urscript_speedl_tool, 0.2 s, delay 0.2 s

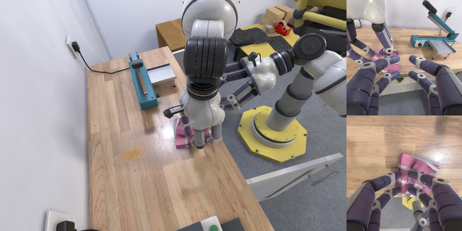R 48 571 338, -1 100 1, -33 -2 94, 18, tips 29 -20 234, 29 24 234, -29 25 234, -29 -24 234. L 116 521 484, -87 48 -9, -15 -10 98, 28, tips 29 27 234, 29 -27 235, -29 -27 234, -29 27 235. Camera 1469, -7 79 60, 100 8 0

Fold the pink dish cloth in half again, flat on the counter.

speedl(in_tool([0.022, -0.003, -0.086, 0.00, 0.00, 0.00]), a=5) # right
rq_move(189) # right
set_thumb([0.000, -0.017, 0.000]) # right
set_index([0.000, 0.020, 0.000]) # right
set_middle([0.000, 0.019, -0.002]) # right
set_ring([0.000, -0.017, -0.002]) # right
speedl(in_tool([0.000, 0.000, 0.000, 0.00, 0.00, 0.00]), a=5) # left
rq_move(219) # left
set_thumb([0.000, 0.000, 0.000]) # left
set_index([0.000, 0.000, 0.000]) # left
set_middle([0.000, 0.000, 0.000]) # left
set_ring([0.000, 0.000, 0.000]) # left
